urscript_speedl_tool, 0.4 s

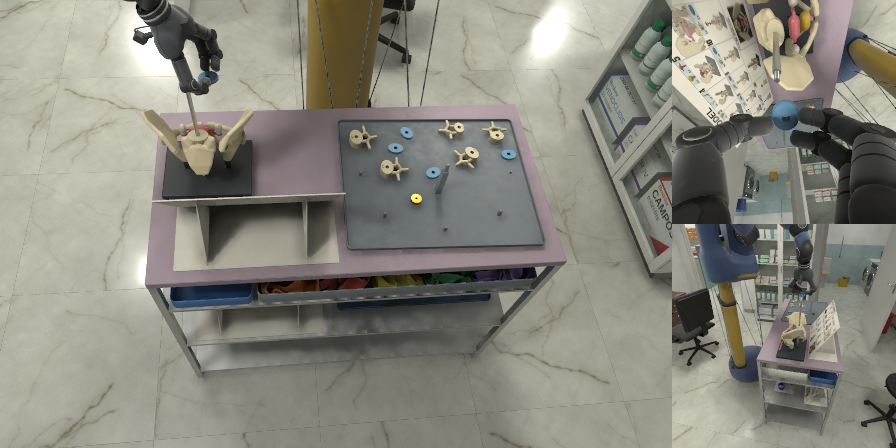R -218 892 884, 42 91 3, 12 -8 99, 23, tips 0 -24 159, 15 25 161, -15 19 158. Base. Camera 2159, 5 86 51, 100 -6 0

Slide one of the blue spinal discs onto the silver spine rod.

speedl(in_tool([0.091, -0.014, -0.064, -0.10, -0.03, -0.19]), a=5)
rq_move(241)
set_thumb([0.000, 0.000, 0.000])
set_index([0.000, 0.000, 0.000])
set_middle([0.000, 0.000, 0.000])
set_base([0.000, 0.000, 0.000])
